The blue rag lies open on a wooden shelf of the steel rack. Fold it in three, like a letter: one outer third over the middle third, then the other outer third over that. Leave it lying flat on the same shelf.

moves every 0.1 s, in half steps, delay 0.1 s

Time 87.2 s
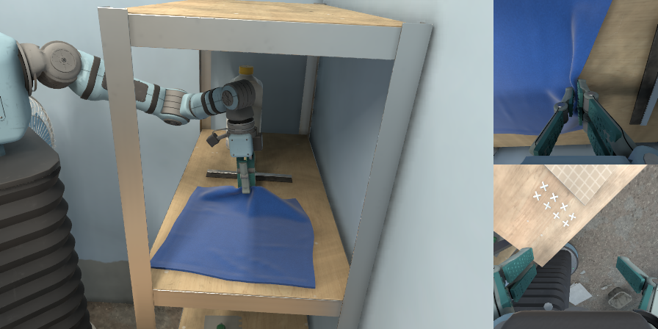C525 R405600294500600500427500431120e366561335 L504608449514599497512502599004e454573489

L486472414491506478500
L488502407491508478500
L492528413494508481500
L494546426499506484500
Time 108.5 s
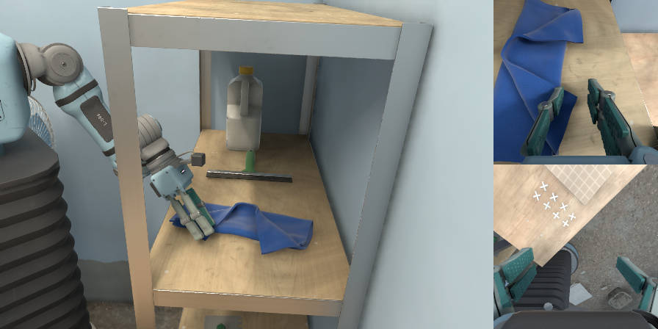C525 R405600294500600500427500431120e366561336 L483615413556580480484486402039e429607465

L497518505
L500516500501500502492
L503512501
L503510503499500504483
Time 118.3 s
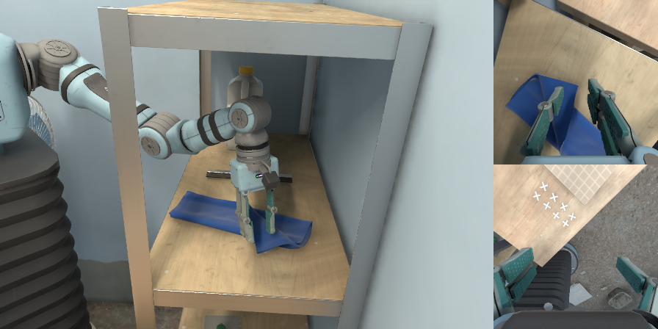C525 R405600294500600500427500431120e366562336 L512607402511599490412506453039e457572436

L505498494505472503500
hold
hold
L501500502
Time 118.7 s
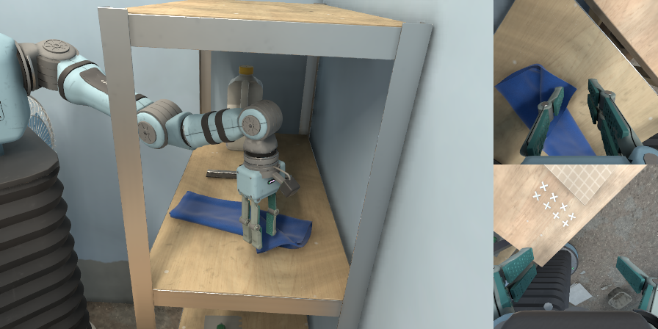C525 R405600294500600500427500431120e366561336 L513607400507600497426504432039e458564430

hold
L501506502
L505536509
L507564517503498501500
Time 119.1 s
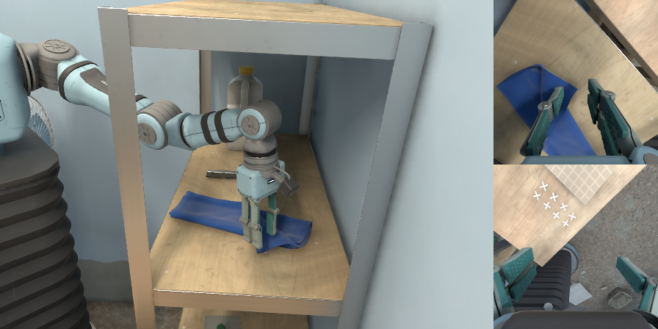C525 R405600294500600500427500431120e366561336 L513608400508600497426504433039e457565431

L506560513
L502536506
L500518500
L500510500499502498492
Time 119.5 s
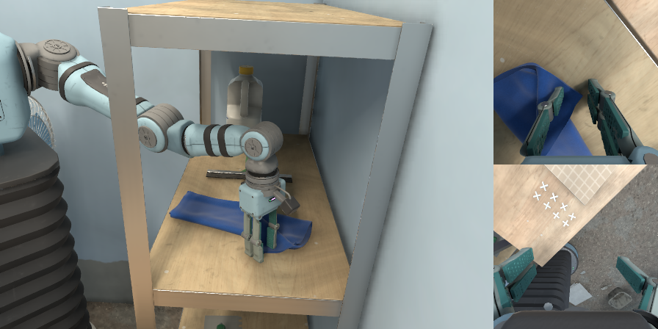C525 R405600294500600500427500431120e366561336 L514618403507600498427504432039e457567432

L503510501
L506510505499500503484
L509510508
L509510508500500500490
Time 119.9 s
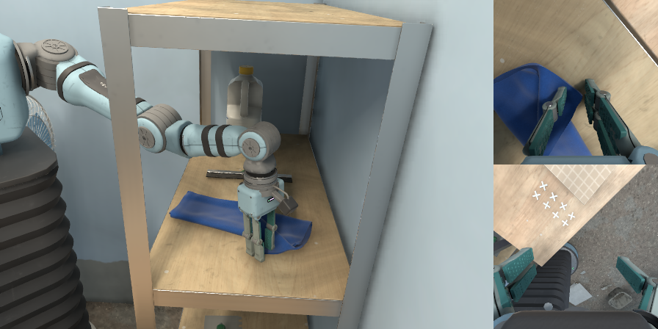C525 R404600294500600500427500431120e366561336 L514618403508600498426505432024e457567432

L508510506500500500500
L506510505499500503492
L506512506499500503493
L508512504500500500500
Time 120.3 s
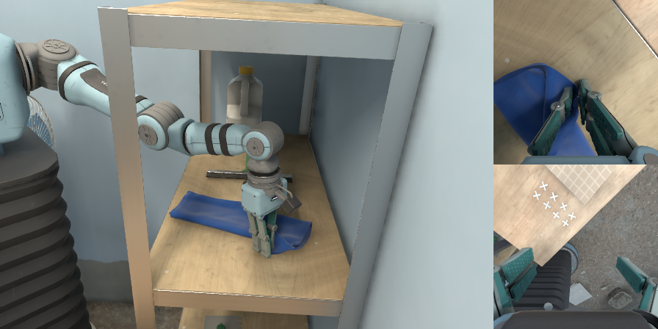C525 R404600294500600500427500431120e366561336 L516619404508600498427505432006e458566432

hold
hold
hold
L504478505492500507500
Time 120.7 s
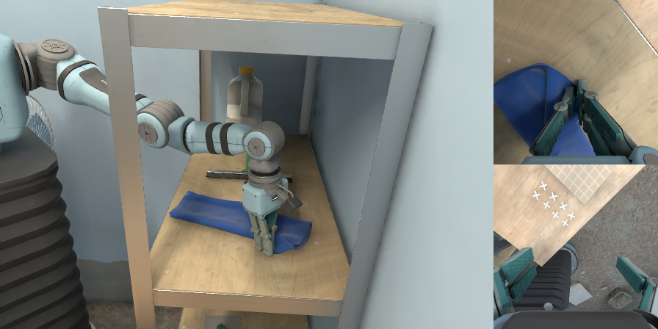C525 R404600294500600500427500431120e366561336 L516619404509600498427505432005e458565433

L507446510482500510500
L520434517477500507500
L531444526476500503500
L543460537476498497500
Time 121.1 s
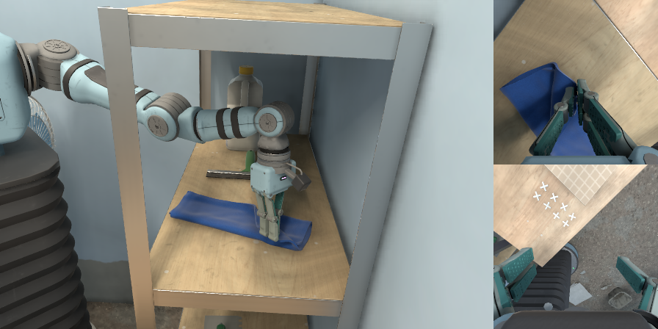C525 R405600294500600500427500431120e366561335 L519609407504599486427494432005e461562437

L555476542474496491500
L557500541475496487500
L554520538478494484500
L546530532480494483500
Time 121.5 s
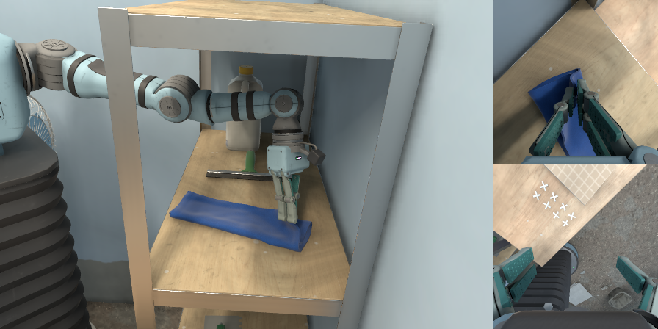C525 R405600294500600500427500431120e366561336 L530606415511595469428486432005e465555445

L534526521481496487500
L519514513
hold
L502500499499498498500
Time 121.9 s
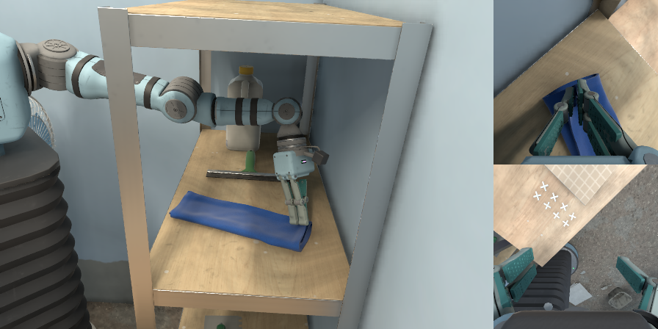C525 R405600294500600500427500431120e366561335 L535611419518590460428484432005e466557452

hold
hold
L500500500
hold
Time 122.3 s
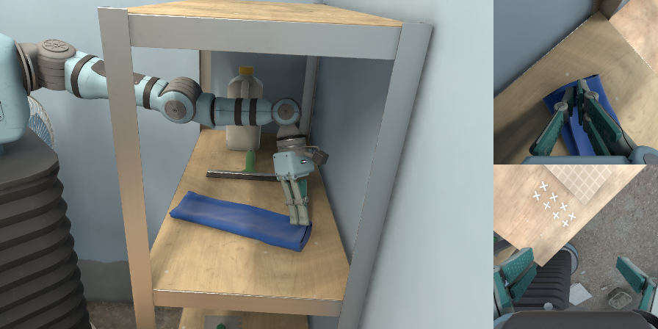C525 R405600294500600500427500431120e366561336 L535611419518590460429484432005e465557452

L498498501500500500523
L498498501
hold
L500500500
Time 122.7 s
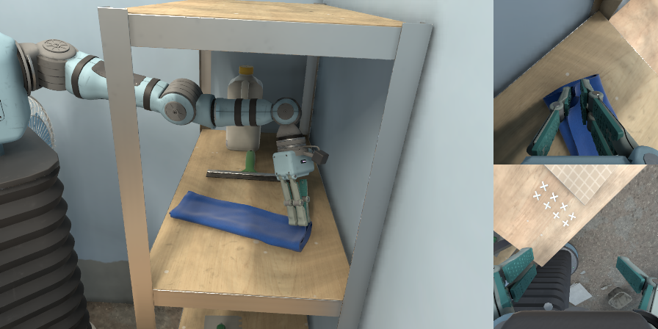C525 R405600294500600500427500431120e366561336 L535611419518590460429484432022e465558452

hold
hold
L501490502499500498506
L505468509498500494500
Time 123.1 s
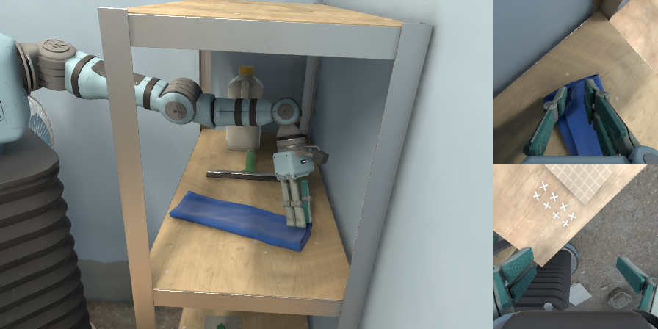C525 R405600294500600500427500431120e366561336 L535610419518590460429484432028e465558452

L498448515496502495529
L473440521496506501500
L442440529495512506500
L411444538499516509500
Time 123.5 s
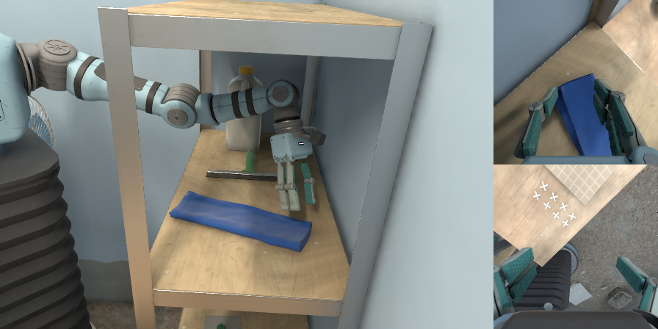C525 R405600294500600500427500431120e366561335 L532600422520589458427485434060e465562458

L398452542502520512500
L396462543502524514500
L406470540504526513500
L425478529505526509500
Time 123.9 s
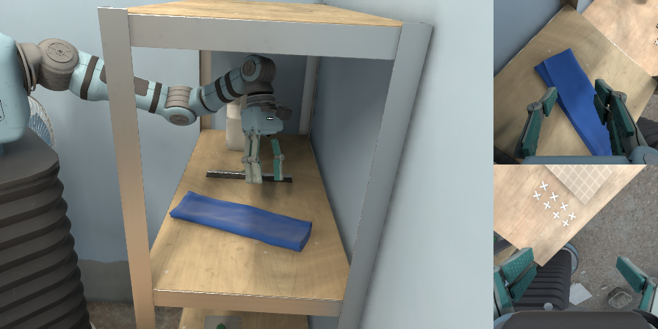C525 R405600294500600500427500431120e366561335 L512590431510590458419483443060e461568477

L453486519504520505500
L478494509501512504500
L494498502
hold
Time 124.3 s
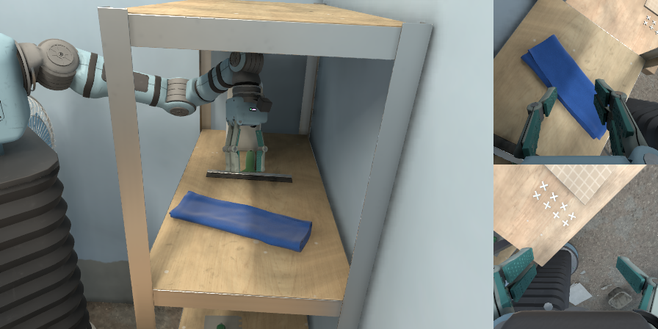C525 R405600294500600500427500431120e366561335 L504587434505591459414483452060e459565487

hold
hold
hold
hold
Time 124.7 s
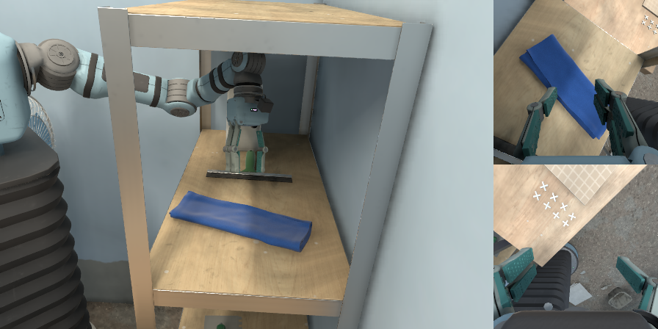C525 R405600294500600500427500431120e366561336 L504588434503591459414482453060e459565486

hold
hold
hold
hold
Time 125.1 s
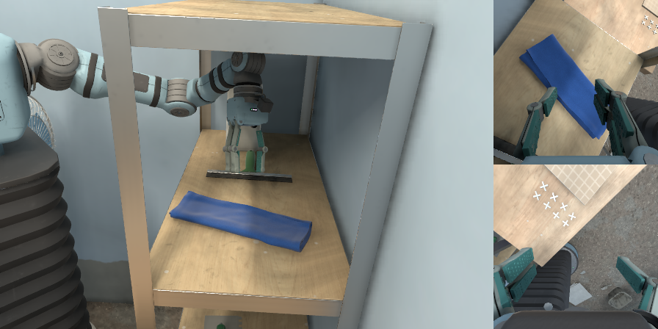C525 R405600294500600500427500431120e366561336 L504588434503591459414482453060e459565486

hold
hold
hold
hold
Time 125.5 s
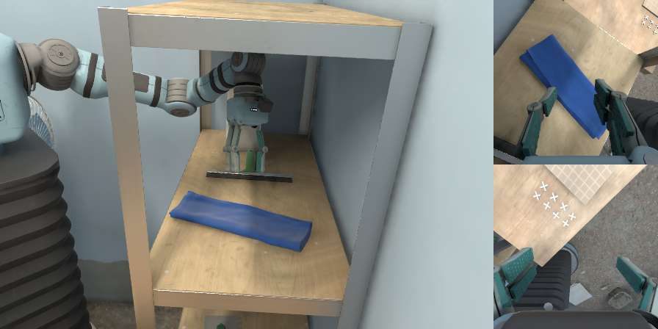C525 R405600294500600500427500431120e366561336 L504588434503591459414482453060e459565486

done
